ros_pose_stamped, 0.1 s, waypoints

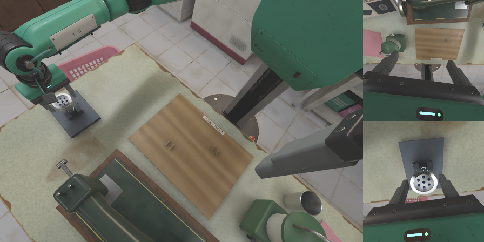R 778 -339 103, 1 -1 -100, 98 20 0, 68. L 609 187 508, 0 0 -100, 0 -100 0, 110. Camera 692 87 637, -33 -24 -91, -78 61 12
right_pose: {position: {x: 0.7780, y: -0.3385, z: 0.1027}, orientation: {x: 0.631, y: 0.776, z: -0.003, w: 0.006}}
right_gripper: {position: 0.0677}
left_pose: {position: {x: 0.6086, y: 0.1868, z: 0.5082}, orientation: {x: -1.000, y: 0.000, z: 0.001, w: 0.000}}
left_gripper: {position: 0.1100}

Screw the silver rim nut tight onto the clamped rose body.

right_pose: {position: {x: 0.7782, y: -0.3388, z: 0.1024}, orientation: {x: 0.428, y: 0.904, z: -0.004, w: 0.006}}
left_pose: {position: {x: 0.6086, y: 0.1866, z: 0.5082}, orientation: {x: -1.000, y: 0.000, z: 0.000, w: 0.000}}
